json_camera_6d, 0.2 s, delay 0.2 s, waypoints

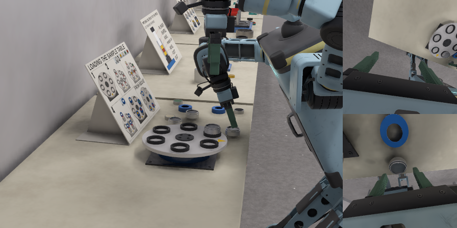R 214 23 1984, 32 90 28, 2 -30 95, 69. L 100 -121 1364, -2 95 31, 2 -31 95, 110. Base. Camera 688, 2 -95 -31
{"right": {"position": [0.214, 0.023, 1.984], "rotation": [-0.947, 0.300, 0.115, 0.019, -0.305, 0.952], "gripper": 0.069}, "left": {"position": [0.100, -0.121, 1.364], "rotation": [-1.000, -0.023, 0.011, 0.018, -0.308, 0.951], "gripper": 0.110}, "base": [0.000, 0.000, 0.000]}

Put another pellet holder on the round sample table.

{"right": {"position": [0.213, 0.040, 1.988], "rotation": [-0.947, 0.301, 0.117, 0.020, -0.306, 0.952], "gripper": 0.069}, "left": {"position": [0.099, -0.121, 1.364], "rotation": [-1.000, -0.022, 0.011, 0.017, -0.308, 0.951], "gripper": 0.110}, "base": [0.000, 0.000, 0.000]}
